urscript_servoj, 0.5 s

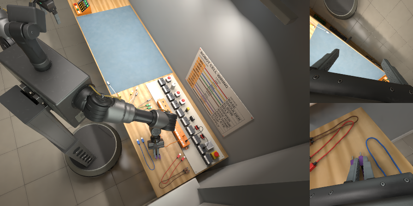R joints 52 46 -125 79 -71 -20 91, 188 -572 34, -50 -52 -70, -72 69 0, 11. L joints -15 128 20 129 -67 29 146, 368 436 512, 0 0 -100, 0 100 0, 110. Torso joints 924. Base. Camera -103 -584 1360, 42 18 -89, 59 -80 11
servoj([0.9106, 0.8057, -2.1881, 1.3729, -1.2471, -0.3547, 1.5875]) # right
rq_move(230) # right
servoj([-0.2585, 2.2275, 0.3563, 2.2432, -1.1654, 0.4993, 2.5548]) # left
rq_move(0) # left
set_torso([0.924])
set_base([0.000, 0.000, 0.0000])

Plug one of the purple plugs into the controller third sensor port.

servoj([1.0858, 1.0390, -2.1098, 1.7489, -1.3410, -0.5313, 1.8761]) # right
rq_move(254) # right
servoj([-0.2584, 2.2285, 0.3574, 2.2441, -1.1650, 0.4999, 2.5566]) # left
set_base([0.000, 0.000, -0.0002])
